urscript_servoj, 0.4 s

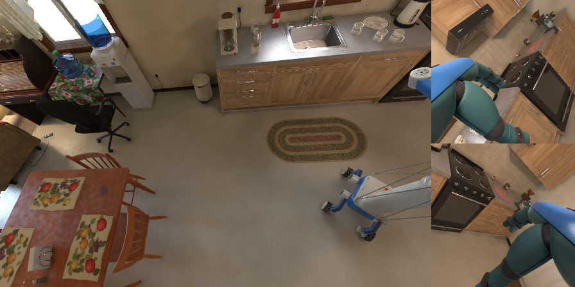R joints 61 57 -32 124 46 -96 61, 576 -150 1304, 26 0 -97, 97 0 26, 96, tips 15 -12 123, 21 106 124, 4 106 125. L joints 53 53 -28 130 32 -95 60, 576 151 1301, 42 -1 -91, -91 0 -42, 81, tips 15 1 124, 21 -95 126, 4 -95 126. Torso joints 770. Base. Camera -1063 744 2206, 28 38 -88, 65 -75 -12
servoj([1.0680, 0.9952, -0.5646, 2.1586, 0.8061, -1.6742, 1.0585]) # right
rq_move(0) # right
set_thumb([0.015, -0.012, 0.123]) # right
set_index([0.021, 0.106, 0.124]) # right
set_middle([0.004, 0.106, 0.125]) # right
servoj([0.9275, 0.9336, -0.4964, 2.2666, 0.5551, -1.6542, 1.0410]) # left
rq_move(39) # left
set_thumb([0.015, 0.001, 0.124]) # left
set_index([0.021, -0.095, 0.126]) # left
set_middle([0.004, -0.095, 0.126]) # left
set_torso([0.770])
set_base([0.000, 0.000, 0.0000])

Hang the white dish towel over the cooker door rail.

servoj([1.0673, 0.9948, -0.5649, 2.1561, 0.8056, -1.6719, 1.0572]) # right
servoj([0.9283, 0.9326, -0.4979, 2.2637, 0.5544, -1.6534, 1.0401]) # left
rq_move(40) # left
set_middle([0.004, -0.096, 0.125]) # left
set_base([0.084, -0.079, 0.0774])
